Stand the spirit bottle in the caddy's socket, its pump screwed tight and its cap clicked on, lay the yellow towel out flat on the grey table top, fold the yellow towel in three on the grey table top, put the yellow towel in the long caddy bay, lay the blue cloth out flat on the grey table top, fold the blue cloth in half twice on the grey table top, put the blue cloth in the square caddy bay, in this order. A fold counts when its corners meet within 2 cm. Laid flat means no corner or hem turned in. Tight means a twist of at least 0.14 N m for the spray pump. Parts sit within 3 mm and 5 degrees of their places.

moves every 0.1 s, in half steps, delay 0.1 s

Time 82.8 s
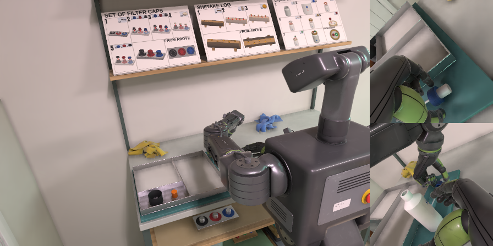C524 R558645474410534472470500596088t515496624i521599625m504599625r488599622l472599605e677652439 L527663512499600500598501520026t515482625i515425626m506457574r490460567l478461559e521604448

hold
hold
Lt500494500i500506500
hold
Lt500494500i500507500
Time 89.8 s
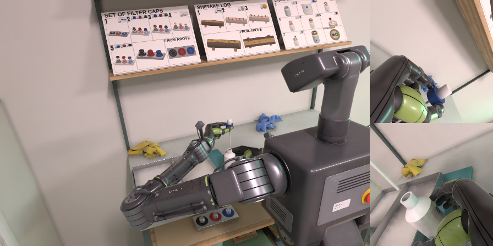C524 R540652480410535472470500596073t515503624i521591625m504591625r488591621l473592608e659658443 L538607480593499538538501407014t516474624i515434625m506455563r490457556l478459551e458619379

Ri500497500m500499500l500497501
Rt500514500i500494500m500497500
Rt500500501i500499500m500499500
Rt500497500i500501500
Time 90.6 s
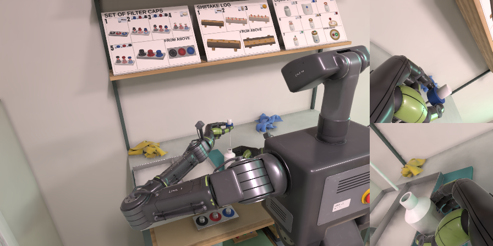C524 R540652480410535472470500596051t515514625i521580625m504581625r488582621l473584610e659658443 L538607480593499538538501407014t516474624i515434625m506455563r490457556l478459551e458619379

Rm500495500r500495500l500496500
Rt500504500i500495500m500495500r500495500
Rt500499500i500501500m500495500r500495500l500497500
Rt500505499i500498500m500499500r500495500l500493500
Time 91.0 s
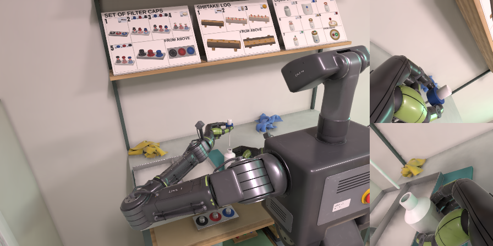C524 R540652480410535472470500596046t515515625i521576625m504576625r488576622l473580610e659658443 L538607480593499538538501407014t515473624i515434625m506455563r490457556l478459551e458619379

Rt501515497i500494499m500498499
Rt501524495i500489498m500497498
Rt501523495i500489498m500495498r500497499
Rt500523496i500487498m500493499r500496499l500498500
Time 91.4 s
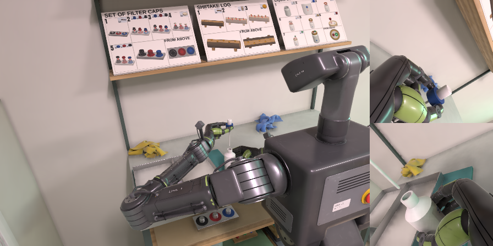C524 R540652480410535472470500596043t516518624i521576625m504577625r488575622l473574610e659658443 L538607480593499538538501407014t515473624i515434625m506455563r490457556l478459551e458619379

L503502497
Rt500522495 L503508497
L504510499
L503510500499500499500
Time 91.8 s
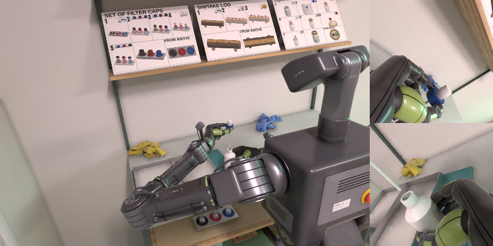C524 R540652480410535472470500596043t516518624i521575625m504576625r488574622l473572610e659658443 L538609480593499538538501407014t515473624i515434625m506455563r490457556l478459551e458620379

L501510499
L501510499
L501510499499500501500t502483496
L501508499497500500500
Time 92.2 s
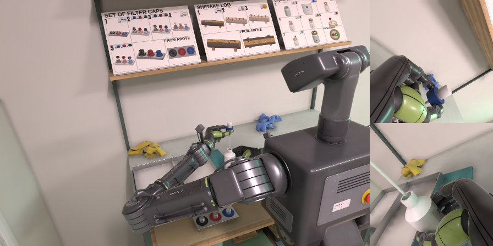C524 R540652480410535472470500596043t516518624i521575625m504576625r488574622l473572610e659658443 L538611480593499538538500407014t515473624i515434625m506455563r490457556l478459551e459622379

L501508499
L501506499
hold
hold
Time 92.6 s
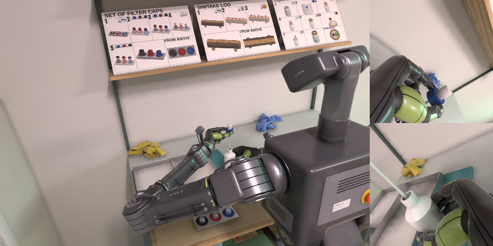C524 R540652480410535472470500596043t516518624i521575625m504576625r488574622l473572610e659658443 L538613480593499538538499407014t515474624i515434625m506455563r490457556l478459551e459623378

L503508497
L503520497
L501532499
L500538500
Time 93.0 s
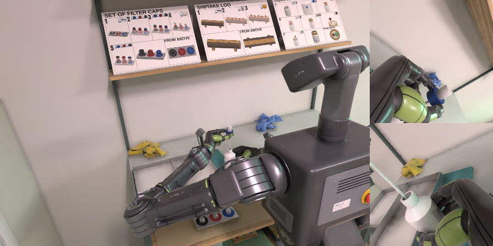C524 R540652480410535472470500596043t516518624i521575625m504576625r488574622l473572610e659658443 L538616480593499538538499407014t515474624i515434625m506455563r490457556l478459551e460625377

L501542499
Rt499522495m500493498 L503544497t503483495
L504544499
L503540500
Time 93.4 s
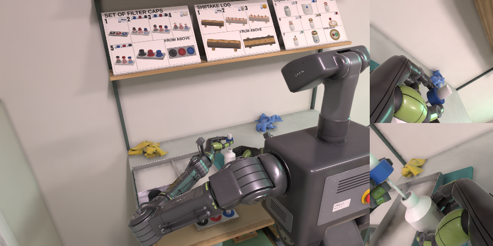C524 R540652480410535472470500596043t516518624i521575625m504576625r488574622l473572610e659658443 L537626480593499538538499407014t515474624i515434625m506455563r490457556l478459551e463631375

L501532499
L501524499
L503512497
hold
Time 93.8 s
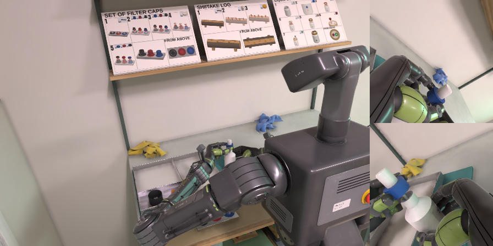C524 R540652480410535472470500596043t516518624i521575625m504576625r488574622l473572610e659658443 L538633480593499538538499407014t516473624i515434625m506455563r490457556l478459551e466636374

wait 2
L503500500
hold
L503502500
L503502500
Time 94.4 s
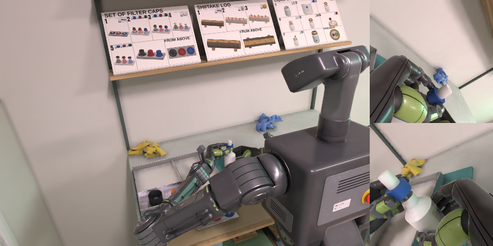C524 R540652480410535472470500596043t516518624i521575625m504576625r488574622l473572610e659658443 L538633480593499538538499407014t516473624i515434625m506455563r490457556l478459551e466637374

L501504499
L500504497
L500504497
L501504499
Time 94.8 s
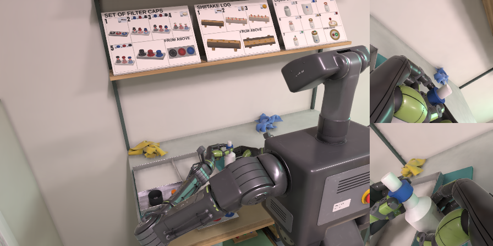C524 R540652480410535472470500596043t516518624i521575625m504576625r488574622l473572610e659658443 L537635480593499538538499407014t516473624i515434625m506455563r490457556l478459551e466637373

Rt498522495 L503504500
L504504499
L503504497t500483495
L500502497
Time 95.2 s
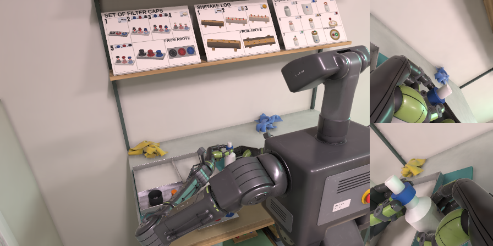C524 R540652480410535472470500596043t515518624i521575625m504576625r488574622l473572610e659658443 L538636480593499538538499407014t516473624i515434625m506455563r490457556l478459551e467638373

L500502497
L501504499
L501506499
L501506499
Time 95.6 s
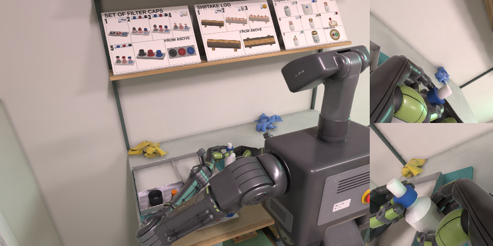C524 R540652480410535472470500596043t515518624i521575625m504576625r488575622l473572610e659658444 L538637480593499538538499407014t515473624i515434625m506455563r490457556l478459551e467639373

L501498499500500500500
hold
hold
hold
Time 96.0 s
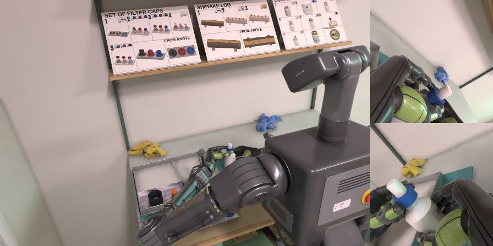C524 R540652480410535472470500596043t515518624i521575625m504576625r488575622l473572610e659658444 L538637480593499538538499407014t515474624i516434625m506455563r490457556l478459551e468639373

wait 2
Lt501485496i502514496
L500498500t500494499i500506499
Lt500501500i500499500
Lt500503500i500497500
Lt500504500i500495500
Lt500512500i500486500m500501504r500502504l500500502
Li500489500m500500506r500501503l500501503
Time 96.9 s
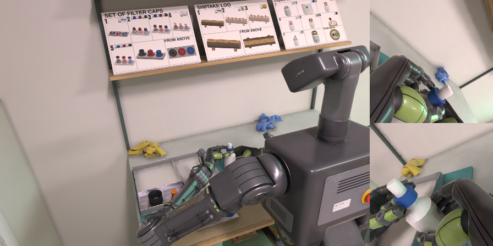C524 R540652480410535472470500596043t515518624i521575625m504576625r488575622l473572610e659658444 L537637480593499538538499407019t515477625i515431626m506455563r490457556l478459551e467639373

Lt500507500m500500506r500502507l501502506
Lm500500506r500500504
Rt500522495i499487497r501496499 Lm500501505r500500504l500500503
Lr500500502l500500502
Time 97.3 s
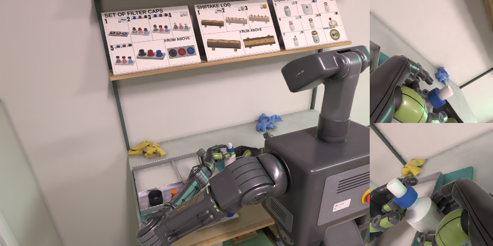C524 R540652480410535472470500596043t515518624i521575625m504576625r488575622l473572610e659658443 L537637480593499538538499407035t515487625i515420626m506456570r490459562l479461556e467639373

L504496499497500506500m500500502r500500502l500500502
L504494499496500513500
L504492499493500518500r500501501
L504492499490500524500
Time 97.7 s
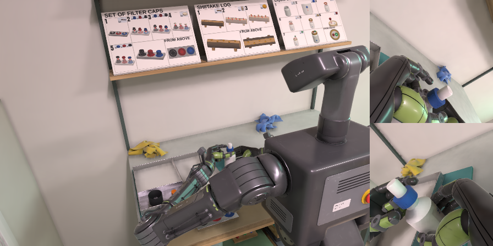C524 R540652480410535472470500596043t515517624i520575625m504576625r488574621l473572610e659658443 L538637480593503538538499407034t515487625i515420626m506456574r490459565l478461559e465636374

L504490499487500529500r500501501
L504488499485498534500
L503488500487498535500
L506490500485500534500
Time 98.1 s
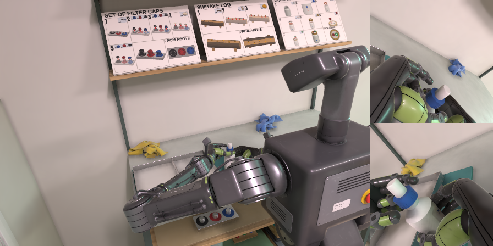C524 R540652481410535472470500596043t515517624i520575625m504576625r488574621l473572610e659658443 L538636480589525537539498408034t515487625i515420626m506456574r490460566l478460559e459620380

L506492500485500534500
Rt501523495i499488498m501494499 L506492500484500535500
L506490500484500535500e501446541
L508490500487500535500
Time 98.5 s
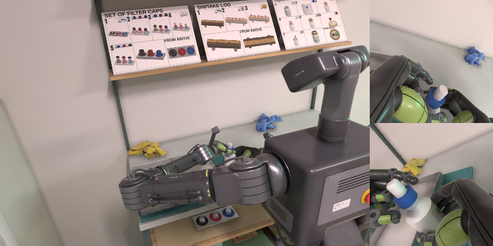C524 R540652480410535472470500596043t515517624i520575625m504576625r488574621l473572610e659658443 L538636480579551533540498408034t515487625i515420626m506456574r490460566l478460559e456608388

L508492500487500535500
L508494500485500534500
L507492502485500534500
L507494502485500534500e522458557
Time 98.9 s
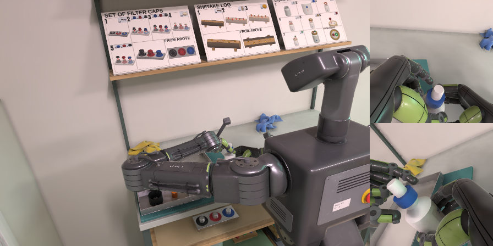C524 R540652480410535472470500596043t515518624i520575625m504576625r488574621l473572610e659658443 L539635480564572527541498409034t515487625i515420626m506456574r490460566l478460559e458599397

L507494502485498534500
L507494502485498534500
L508494500485500534500
L507496502485500534500
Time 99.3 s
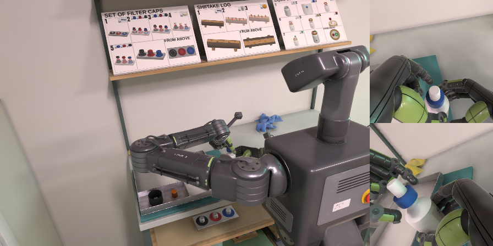C524 R540652480410535472470500596043t515518624i520575625m504576625r488575621l473572610e659658443 L539635480543588518542498409034t515487625i515420626m506456574r490460566l478460559e463591408

L508498503484500535500
L510498502485500534500
L510498502487500532500e546464547
L507498502488498531500
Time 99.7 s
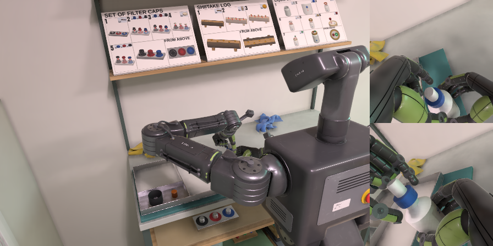C524 R540652481410535472470500596043t515518624i520575625m504576625r488574621l473572610e659658443 L539635481520598508542499409034t515487625i515420626m506456574r490460566l478460559e472584420

L506498500490498524500
L504500499493500518500
L503500500
L501498499499500504500
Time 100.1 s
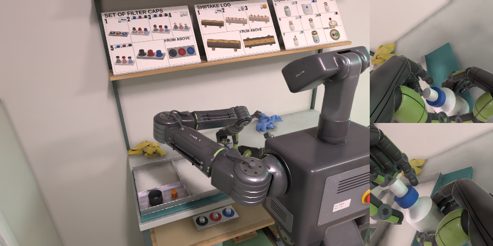C524 R540652481410534472470500596043t515518624i520575625m504576625r488574621l473572610e659658444 L540636481501600500543500410034t515487625i515420626m506456574r490460566l478460559e480578427

hold
Lm499500501
Lt500497500i500504500
L500496497t500495500i500505500
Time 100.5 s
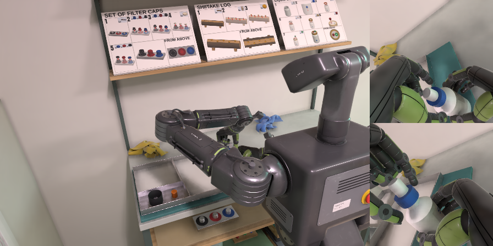C524 R540652481410534472470500596043t515518624i520575625m505576625r488574621l473572610e659658444 L540636481499600499543500410034t515487625i515420626m506456574r490460566l478460559e481578428

L500494497i500505500
L500494497t500499500i500501500m501500500
Lt500495499i500506499m501500499
Lt500489498i500511498m501500497r500500497l501500498
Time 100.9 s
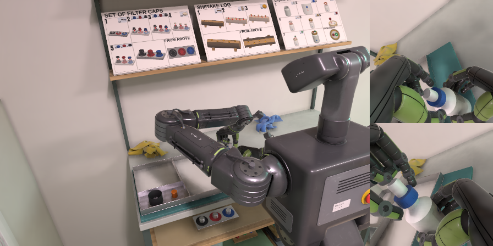C524 R540652481410534472470500596043t515518624i520575625m505576625r488574621l473572610e659658444 L540635481499600499543500410028t515483625i516425626m506456575r490460566l478460559e481578428

Lt501483497i502517497
Lt499502501i499496501m500500501r500500501l500501501
Lt499506501i499492501l500500502
Lt499507501i498491501l500500502
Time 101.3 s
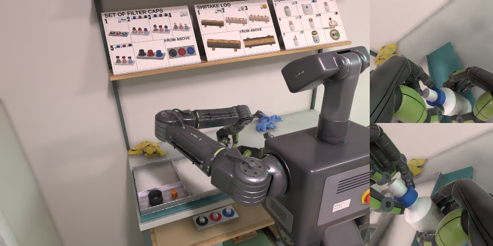C524 R540652481410534472470500596043t515518624i520575625m505576625r488574621l473572610e659658444 L540635481499600499543500410019t515477624i516431625m507457573r490460565l479461558e481578428

L500498497t500503500i500497500
hold
Lt500499500m499500501
Rt502523495i500488497r499497500 Lt500499500
hold
Lt500494500i499505500
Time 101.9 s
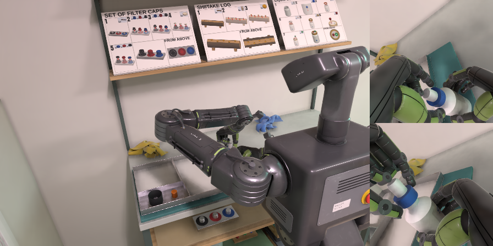C524 R540652481410534472470500596043t515518624i520575625m505576625r488575621l473572610e659658444 L540635481499600499543500410025t515481625i515425625m506456574r490460566l479461560e481578427

hold
Lt500495500i500505500
Ri500488498r501496499 Lt500495500i500506500
Lt500501500i500506500
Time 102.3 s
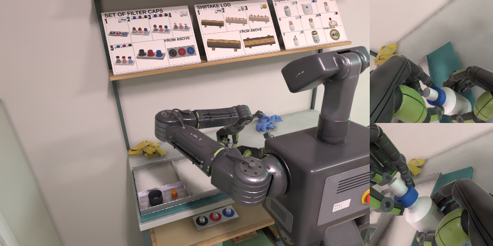C524 R540652481410535472470500596043t516518624i520575625m505576625r487574622l473572610e659658444 L540635481499600499543500410018t515476625i515430626m506457575r490460566l479461560e481578427

Lt500501500i500506500
Lt500496499i500503499m500500499
Lt501489498i501506498m501500498r500500498l500500498
Lt501485497i501510497m501500497r500500497
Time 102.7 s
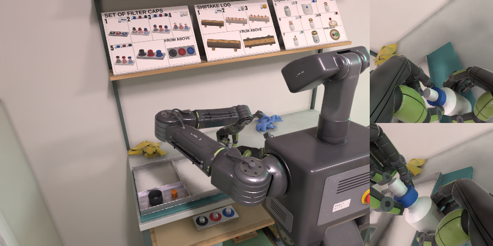C524 R540652481410535472470500596043t516518624i521575625m505576625r488574621l473572610e659658443 L540635481499600499543500410016t515476625i515433626m506457574r490460566l479461560e481578427

Lm500500497l501500497
Lt500491498i501508498m500500497r500500497
Rt500522496 Lt500495499i501505499m500500497r500500497l501499498
Lm500500497l500500498
Lm500500497r500499498l500500498
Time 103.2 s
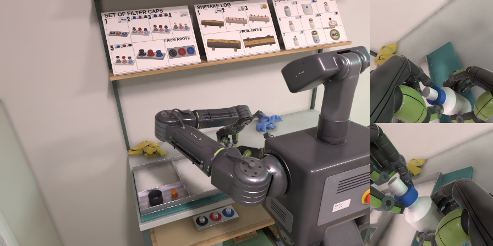C524 R540652481410535472470500596043t516518624i521575625m505576625r488574621l473572610e659658444 L540635481499600499543500410015t515474625i515433625m507456570r490460562l479460556e481578427

Lr500499498l500499498
hold
hold
Rt499522495
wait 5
Lt501492498i501508498m500500501r500500501l500500501
Lt500503500i500497500m500500502r500500502l500500502
Lt500505500i500495500m500500503r500500503
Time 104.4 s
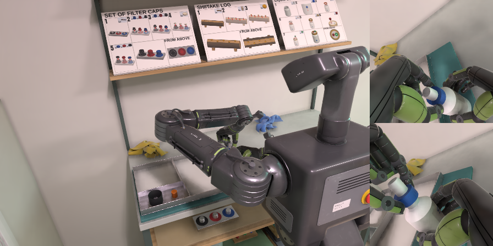C524 R540652481410534472470500596043t516518625i521575625m505576625r488574621l473572610e659658444 L540635481499600499543500410015t515474624i515433625m507456567r490459560l479459554e481578427

Lm500500503l501501502
Lt501503500i499498500m500500503r500500502
Lt502501500i499499500r500501502l500500502
Lt502499500i499501500m500500502
Lt501495500i500505500r500500502
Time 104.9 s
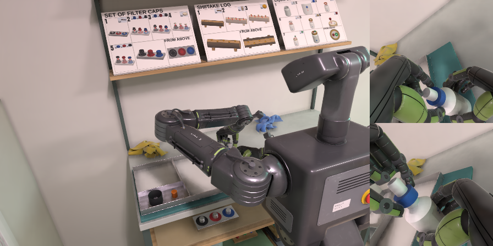C524 R540652481410534472470500596043t516518625i521575625m505576625r488574621l473572610e659658443 L540635481499600499543500410022t516479624i514428625m507457572r490460564l479460557e481578427

Lt500489499i501511499
Lt500485497i502515497m500499501l501500501
Lt497487497i502514497
Lt496487497
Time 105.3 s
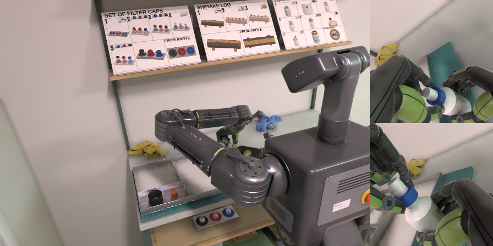C524 R540652481410534472470500596043t516518625i521575625m505576625r488574621l473572610e659658444 L540635481499600499543500410014t516474624i515433625m507456573r490459565l479460558e481578427

Lt496487497i504513496m500500501
Lt496486497i505514496r500500501
Lt496485497i506514496
Lt496483497i504514496
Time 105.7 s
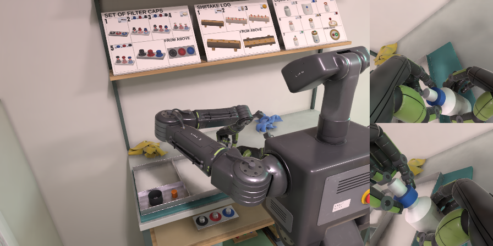C524 R540652480410535472470500596043t516518625i521575625m505576625r488574621l473572610e659658443 L540635481499600499543500410014t511473624i519434625m507456574r490459566l479460558e481578428

Lt497482498i503515496
Lt499482498i502516496
hold
Lt496497500i504502500
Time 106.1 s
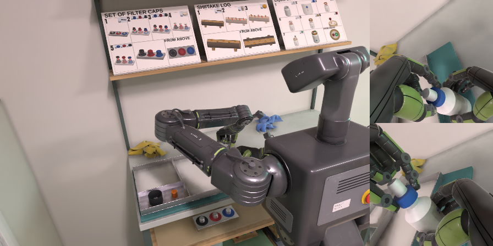C524 R540652481410535472471500596043t516518625i521575625m505576625r488574621l473572610e659658443 L540635481499600499543500410006t502468625i528439626m507456574r490459566l479460559e481578428

Lt495501500i504499500
Lt495503500i504498500
Lt500505500i500495500l500500501
Lt508508500i492492500
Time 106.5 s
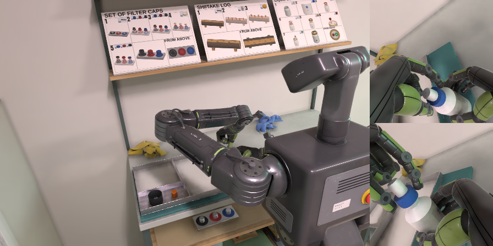C524 R540652481410535472470500596043t516518625i521575625m505576625r488574621l473572610e659658443 L540635481499600499543500410008t496469625i533438626m507456574r490459566l479460559e481578428

Lt516509500i485491500
Lt518507500i484494500
Rt498522495 Lt512501499i490500499
Lt505493499i496508499
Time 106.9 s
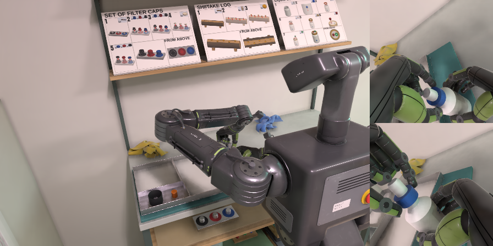C524 R540652481410535472470500596043t516518625i521575625m505576625r488574621l473572610e659658443 L540635481499600499543500410021t514478625i517428626m507456574r490459566l479460559e481578427

Lt501486498i500515498
Lt501485497i502515497
Lt497487497
Lt496486497
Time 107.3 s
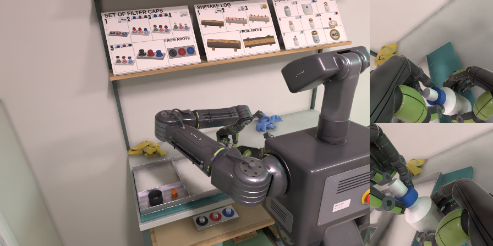C524 R540652481410535472470500596043t515518625i521575625m505576625r488574621l473572610e659658444 L540635481499600499543500410015t516474625i515434625m507456574r490459566l479460559e481578427

Lt495486496i504513496
Lt496485497i505514496
Lt496484497i505514496
Lt497482497i504515496
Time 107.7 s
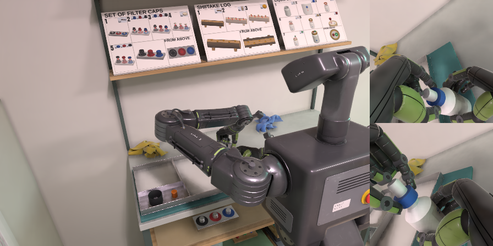C524 R540652481410535472470500596043t515518625i521575625m505576625r488574621l473572610e659658443 L540635481499600499543500410013t509473624i520435625m507456574r490459566l479460559e481578428

Lt499482498i503515497
Lt500482498i501515496
Li499515496
Lt496499500i504500500
